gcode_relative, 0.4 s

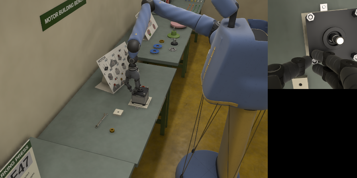R 666 -43 129, 0 1 -100, -94 33 0, 0, tips 0 -12 176, 15 8 178, -15 11 178. Base. Camera 417 1676 1319, 11 -82 -56, -99 -14 0

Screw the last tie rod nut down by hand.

G91 G1 X-1.1 Y-2.4 Z0.3 A0.1 B0.0 C-41.0 S0.0
